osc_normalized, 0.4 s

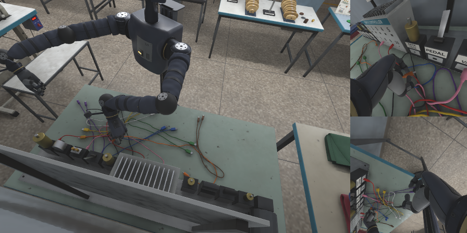R 656 -243 154, -24 91 -34, 9 -33 -94, 10, tips 18 29 107, 18 65 108, 6 43 74, -10 41 66, -22 40 59. L 562 212 45, 25 -4 -97, -15 -99 0, 1, tips 18 -35 106, 18 -57 108, 6 -46 63, -10 -43 55, -22 -42 50. Base. Camera 683 678 862, -46 -34 -82, -65 76 5

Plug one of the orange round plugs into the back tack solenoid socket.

[0.000, 0.000, 0.000, 0.000, 0.000, 0.000, 0.78, 0.000, 0.000, 0.000, 0.000, 0.000, 0.000, 0.000, 0.000, 0.000, 0.000, 0.000, 0.000, 0.000, 0.000, 0.000, 0.027, 0.083, -0.018, -0.005, 0.000, 0.374, 1.00, 0.000, 0.000, 0.000, 0.000, 0.000, 0.000, 0.000, 0.000, 0.000, 0.000, 0.000, 0.000, 0.000, 0.000, 0.000, 0.000, 0.000, 0.000]
